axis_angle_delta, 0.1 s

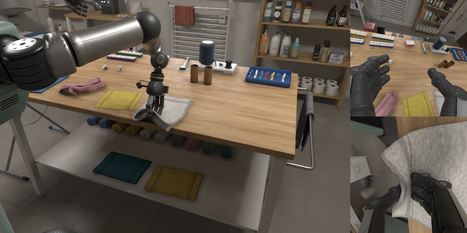R 509 -341 869, -42 -1 -91, 91 1 -42, 8, tips 0 -14 146, 23 13 146, 0 11 147, -23 11 146. L 738 77 1245, 81 -19 -55, -10 -97 20, 76, tips 0 48 145, 23 -46 147, 0 -46 147, -23 -46 147. Camera -398 -818 1466, 80 32 -51, 37 -93 -1

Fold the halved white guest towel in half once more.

right position: 0.5 0.0 0.0; rotation: -0.02 1.00 0.03 1.5; gripper: 0.0; thumb: 0.0 0.1 -0.1; index: 0.0 -0.5 0.0; middle: 0.0 -0.5 0.0; ring: 0.0 -0.4 0.0
left position: 0.0 0.1 0.0; gripper: 7.6; thumb: 0.0 0.0 0.0; index: 0.0 0.1 0.0; middle: 0.0 0.0 0.0; ring: 0.0 0.0 0.0
